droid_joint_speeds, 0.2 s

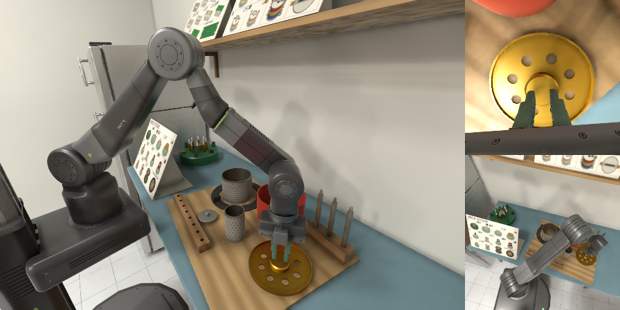R joints 53 58 72 0 50 -82, 358 -506 52, 0 0 -100, 48 -88 0, 20. Torso joints 500. Base. Camera -14 -732 520, 63 67 -39, 72 -70 -4

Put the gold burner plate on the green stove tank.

[0.00, 0.00, -0.01, 0.00, 0.01, 0.00, 0.46, 0.000, 0.000, 0.000, 0.00]
